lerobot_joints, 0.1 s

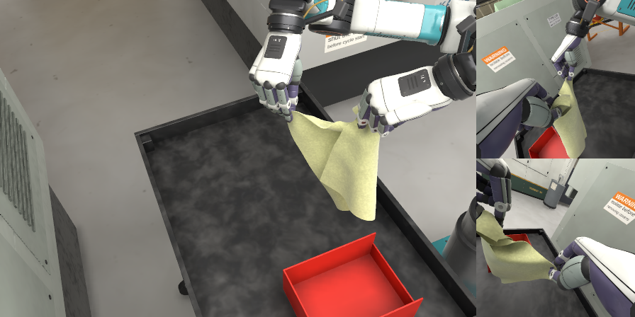R joints 99 37 -52 87 90 -89 16, 585 -110 1143, -9 17 -98, 79 61 3, 0, tips 17 48 121, 21 61 122, 4 50 124, -13 50 120, -28 52 107. L joints 113 37 -64 112 84 -84 60, 488 11 1174, 5 -23 -97, -92 36 -13, 0, tips 19 -54 119, 16 -69 122, 6 -37 83, -8 -29 64, -17 -31 57. Torso joints 304. Camera 853 438 1698, -19 -64 -74, -93 36 -8
{"right_j1.pos": 98.5, "right_j2.pos": 37.5, "right_j3.pos": -51.8, "right_j4.pos": 86.7, "right_j5.pos": 90.2, "right_j6.pos": -88.8, "right_j7.pos": 15.6, "right_grip.pos": 0, "right_thumb_x.pos": 16.9, "right_thumb_y.pos": 47.8, "right_thumb_z.pos": 120.5, "right_index_x.pos": 20.7, "right_index_y.pos": 61.4, "right_index_z.pos": 122.4, "right_middle_x.pos": 3.7, "right_middle_y.pos": 49.6, "right_middle_z.pos": 124.1, "right_ring_x.pos": -12.6, "right_ring_y.pos": 50.3, "right_ring_z.pos": 119.6, "right_little_x.pos": -27.8, "right_little_y.pos": 52.4, "right_little_z.pos": 106.7, "left_j1.pos": 112.7, "left_j2.pos": 36.8, "left_j3.pos": -64.0, "left_j4.pos": 111.8, "left_j5.pos": 83.6, "left_j6.pos": -84.3, "left_j7.pos": 59.8, "left_grip.pos": 0, "left_thumb_x.pos": 18.7, "left_thumb_y.pos": -54.1, "left_thumb_z.pos": 119.4, "left_index_x.pos": 15.9, "left_index_y.pos": -68.7, "left_index_z.pos": 122.5, "left_middle_x.pos": 6.2, "left_middle_y.pos": -37.0, "left_middle_z.pos": 82.5, "left_ring_x.pos": -7.6, "left_ring_y.pos": -29.0, "left_ring_z.pos": 63.9, "left_little_x.pos": -17.1, "left_little_y.pos": -31.2, "left_little_z.pos": 56.5, "t1.pos": 303.7}

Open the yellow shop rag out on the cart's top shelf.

{"right_j1.pos": 104.6, "right_j2.pos": 35.5, "right_j3.pos": -55.9, "right_j4.pos": 85.1, "right_j5.pos": 88.7, "right_j6.pos": -91.5, "right_j7.pos": 7.9, "right_grip.pos": 0, "right_thumb_x.pos": 17.8, "right_thumb_y.pos": 64.7, "right_thumb_z.pos": 111.6, "right_index_x.pos": 20.9, "right_index_y.pos": 53.1, "right_index_z.pos": 120.2, "right_middle_x.pos": 4.7, "right_middle_y.pos": 40.9, "right_middle_z.pos": 119.8, "right_ring_x.pos": -12.6, "right_ring_y.pos": 50.9, "right_ring_z.pos": 119.6, "right_little_x.pos": -27.7, "right_little_y.pos": 52.9, "right_little_z.pos": 106.9, "left_j1.pos": 113.5, "left_j2.pos": 36.1, "left_j3.pos": -64.9, "left_j4.pos": 114.2, "left_j5.pos": 82.7, "left_j6.pos": -86.4, "left_j7.pos": 70.4, "left_grip.pos": 0, "left_thumb_x.pos": 17.3, "left_thumb_y.pos": -65.7, "left_thumb_z.pos": 113.3, "left_index_x.pos": 17.3, "left_index_y.pos": -56.5, "left_index_z.pos": 119.9, "left_middle_x.pos": 6.1, "left_middle_y.pos": -35.0, "left_middle_z.pos": 79.4, "left_ring_x.pos": -7.8, "left_ring_y.pos": -29.2, "left_ring_z.pos": 62.6, "left_little_x.pos": -16.6, "left_little_y.pos": -31.2, "left_little_z.pos": 57.3, "t1.pos": 302.2}
